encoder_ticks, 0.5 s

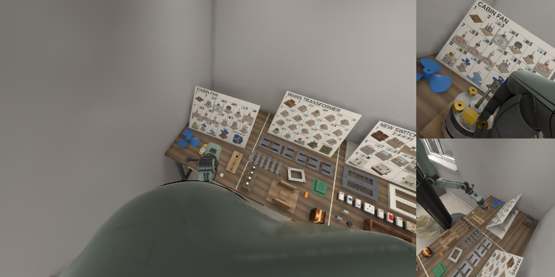R joints 19 -8 100 -11 -49 25, 528 -162 104, 16 1 -99, 78 -61 12, 8, tips 20 36 149, 21 74 151, 8 53 90, -13 48 80. Torso joints 834. Base. Head -17 57. Camera 96 -21 1001, 52 -16 -84, -30 -95 0
2264,1955,3186,1920,1492,2331,8,20,36,149,21,74,151,8,53,90,-13,48,80,834,0,0,2048,1851,2700

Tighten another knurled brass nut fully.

2225,1959,3180,1822,1462,2475,0,24,71,135,27,41,136,8,52,83,-13,49,74,834,0,0,2048,1850,2700
